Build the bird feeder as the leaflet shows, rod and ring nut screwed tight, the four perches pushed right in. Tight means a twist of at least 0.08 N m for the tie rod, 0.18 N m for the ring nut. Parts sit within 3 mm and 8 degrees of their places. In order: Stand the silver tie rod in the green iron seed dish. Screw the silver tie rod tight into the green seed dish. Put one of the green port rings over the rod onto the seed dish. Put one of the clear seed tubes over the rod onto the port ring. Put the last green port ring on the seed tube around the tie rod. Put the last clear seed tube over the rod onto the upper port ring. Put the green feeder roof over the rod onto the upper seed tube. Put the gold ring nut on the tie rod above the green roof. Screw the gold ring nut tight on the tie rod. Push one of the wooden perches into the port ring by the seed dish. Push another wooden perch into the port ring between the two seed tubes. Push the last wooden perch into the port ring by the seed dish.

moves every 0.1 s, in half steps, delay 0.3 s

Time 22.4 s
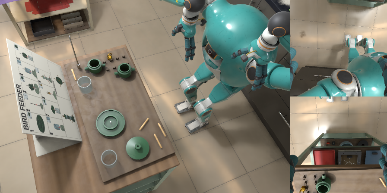C562 R554702423500600500541500409126t500425646i512574647m488574647e525676483 L607677375500600500458500591126t500575645i512426647m488426647e665656347

hold
B502501500
B506505499
B511511499
B517516498
B523521498
B528525497
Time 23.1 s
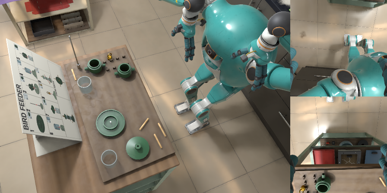C562 R553702421500600499541500409126t500425646i512574647m488574647e524676480 L605676373499600499458500591126t500575645i512426647m488426647e664656344

B532529497
B535532497
B537535496
B539536496
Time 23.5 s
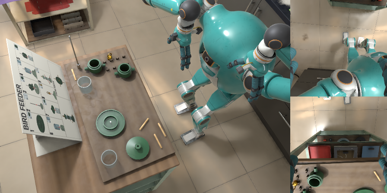C562 R548702409500600500540500408126t500425646i512574647m488574647e520676471 L600676361499600500459500591126t500575645i512426647m488426647e659656335

B540537496
B541537496
B540536496
B538534496
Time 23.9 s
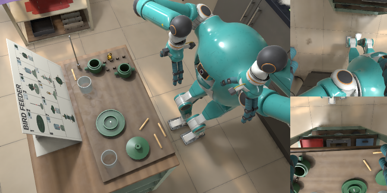C562 R538702390500600500539500408126t500425646i512574647m488574647e511676453 L590676341499600500460500592126t500575645i512426647m488426647e649656315

B535532496
B532530497
B528526497
B524521498
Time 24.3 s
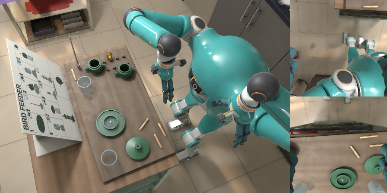C562 R527702368500600500538500407126t500425646i512574647m488574647e500676429 L578677318500600500461500592126t500575645i512426647m488426647e635656289

B519517498
B513512499
B507507499
hold
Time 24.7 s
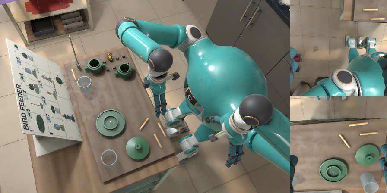C562 R521702355500600500537500407126t500425646i512574647m488574647e494676417 L571677305500600500462500592126t500575645i512426647m488426647e628656275

hold
hold
hold
hold
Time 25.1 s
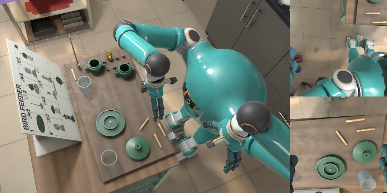C562 R520702353500600500537500407126t500425646i512574647m488574647e493676414 L570677303500600500462500592126t500575645i512426647m488426647e627656273

hold
hold
R483506518500502502500t500503500i500497500m500497500e497490533
R462514536498506502500t500512500i500489500m500489500e495478566
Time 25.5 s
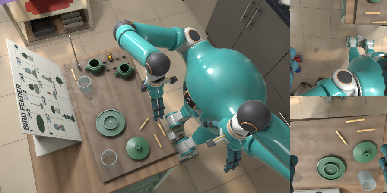C562 R520702353500600500537500407126t500425646i512574647m488574647e493676415 L570677303500600500462500592126t500575645i512426647m488426647e627656273

R438522557497510505500i500488500m500488500e496472603
R423528573495514507500t500510499i500489499m500489499e504472620
R413532583496518509500t500507499i500490499m500490499e502496622
R409534586496520509500t500506500i500489500m500489500e500520610
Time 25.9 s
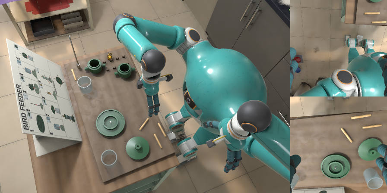C562 R512705360498600499533500406112t500435646i512564647m488564647e492672427 L570676303499600500462500592126t500575645i512426647m488426647e627656273

R407536586496520509500t500506500i500488500m500488500e503532604
R407536586494518509500t500506500i500487500m500487500e510534600
R408536588494518509500t500508500i500488500m500488500e515536595
R408536588494520509500t500508500i500488500m500488500e522532587
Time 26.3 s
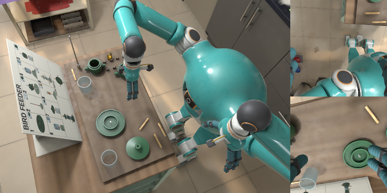C562 R493712378491600496520498402090t500443646i512551647m488551647e493675452 L570677303500600500462500592126t500575645i512426647m488426647e627656273

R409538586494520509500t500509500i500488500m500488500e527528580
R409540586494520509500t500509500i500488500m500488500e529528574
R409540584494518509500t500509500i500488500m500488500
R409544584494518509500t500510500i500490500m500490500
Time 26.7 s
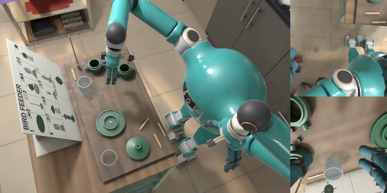C562 R473720397484598493506494400066t500453646i512536647m488536647e497682472 L570676303499600500462500592126t500575645i512426647m488426647e627656273

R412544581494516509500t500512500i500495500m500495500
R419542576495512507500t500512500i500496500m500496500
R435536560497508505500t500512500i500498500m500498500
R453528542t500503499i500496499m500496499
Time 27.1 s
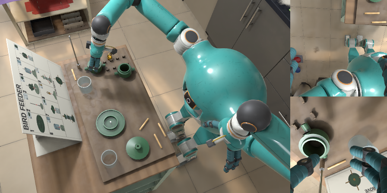C562 R453729415477597491494489401042t500465646i512524647m488524647e503688484 L570677303500600500462500592126t500575645i512426647m488426647e627656273

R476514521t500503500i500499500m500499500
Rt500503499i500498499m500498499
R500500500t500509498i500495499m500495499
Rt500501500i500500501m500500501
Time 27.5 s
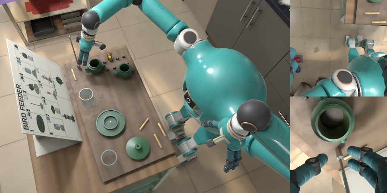C562 R442735425475596490490488401030t500473645i512521646m488521646e505690487 L570677303500600500462500592126t500575645i512426647m488426647e627656273

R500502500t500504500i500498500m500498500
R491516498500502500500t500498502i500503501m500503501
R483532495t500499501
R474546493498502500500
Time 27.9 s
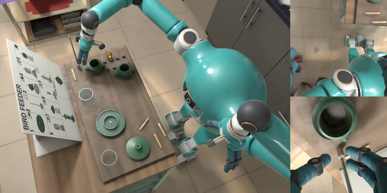C562 R442735425474596491490488401024t500478645i512519646m488519646e505690487 L570677303500600500462500592126t500575645i512426647m488426647e627656273

R470548494498502502500t500499500
R475538497i500501500m500501500
R481524498
R492512500
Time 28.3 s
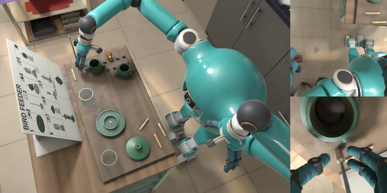C562 R437744424474596490489487401027t500477646i512521647m488521647e502693485 L570677303500600500462500592126t500575645i512426647m488426647e627656273

R498504500
hold
Rt500505500i500495500m500495500
hold
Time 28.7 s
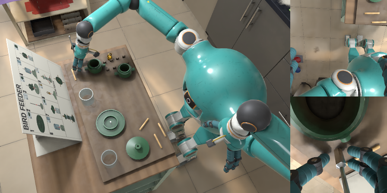C562 R435747423474596490489487401028t500477646i512522647m488522647e501694484 L570677303500600500462500592126t500575645i512426647m488426647e627656273

Rt500505500i500495500m500495500
Rt500505500i500495500m500495500
Rt500505500i500495500m500495500
Rt500505500i500495500m500495500
Rt500505500i500494500m500494500
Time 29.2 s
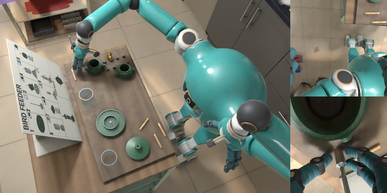C562 R435747423473596490489487401017t500482646i512517647m488517647e501694484 L570677303500600500462500592126t500575645i512426647m488426647e627656273

Rt500505500i500494500m500494500
Rt500500499i500494500m500494500
Ri500494499m500493499
Rt500507497i500495497m500495497
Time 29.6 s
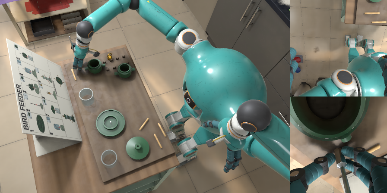C562 R435747423473596490489487401008t500487646i512512647m488512647e501694484 L570677303500600500462500592126t500575645i512426647m488426647e627656273

Rt500514495i500493496m500492496
Rt500519492i500490495m500490495
Ri500489495m500489495
R500498500
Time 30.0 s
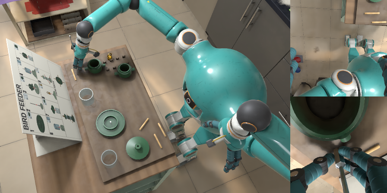C562 R435747423473596490489487401004t500487646i512508647m488508647e501694484 L570677303500600500462500592126t500575645i512426647m488426647e627656273

R500488500t500515493
R500476498
R500466498
R500462500
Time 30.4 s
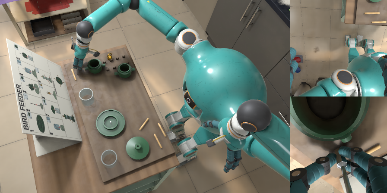C562 R435747424474596491489487401001t500490645i512508646m488508647e501694484 L570677303500600500462500592126t500575645i512426647m488426647e627656273

R500474500
R500490500
hold
hold
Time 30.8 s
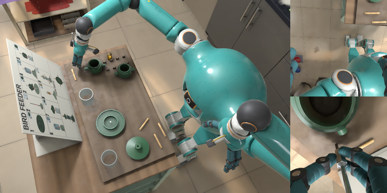C562 R435740423473596490489487401001t500490645i512508646m488508647e501693483 L570677303500600500462500592126t500575645i512426647m488426647e627656273

hold
R513486483500486500500
R529472460500466498500
R544456434502442498500e490484480
R554450416502420498500e484484471
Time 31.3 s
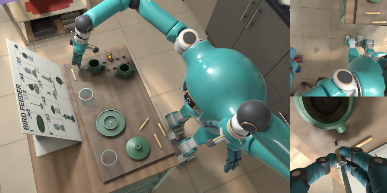C562 R435740423474596490490487401001t500490645i512508646m488508647e501693483 L570677303500600500462500592126t500575645i512426647m488426647e627656273

R562454402502402498500e475490458
R564464393500394498500e466496444
R563478387502392498500e459504427
R562488383502392498500e458504413
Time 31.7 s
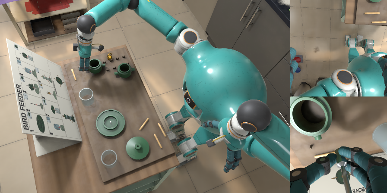C562 R445730408482596480537488408001t500490645i512508646m488508647e499690480 L570676303500600500462500592126t500575645i512426647m488426647e627656273

R560502382502392498500e459508400
R558508382502390500500e462512385
R557516386502392502500e471514375
R553524391502396502500e480512373
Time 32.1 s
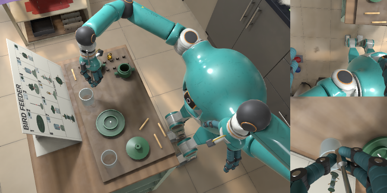C562 R459727383503597476592487462001t500490645i512508646m488508647e491690465 L570677303500600500462500592126t500575645i512426647m488426647e627656273

R548534403502410502500
R541540418500428502500
R529544443500454500500
R516540466500478500500
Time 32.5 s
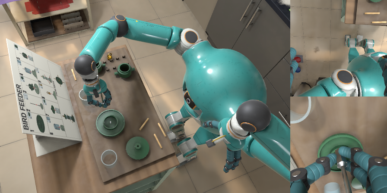C562 R472731360519597487592487537001t500490645i512508646m488508647e485693438 L570677303500600500462500592126t500575645i512426647m488426647e627656273

R507524484
R501508496498498502500
hold
hold
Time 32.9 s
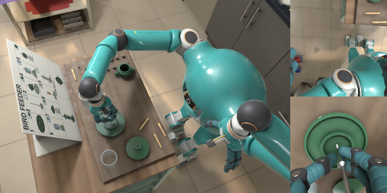C562 R477740349522597494577487562001t500490645i512508646m488508647e485698423 L570676303500600500462500592126t500575645i512426647m488426647e627657273

R502502500
R502504500502500500500
R502506502
R500506502502500502500
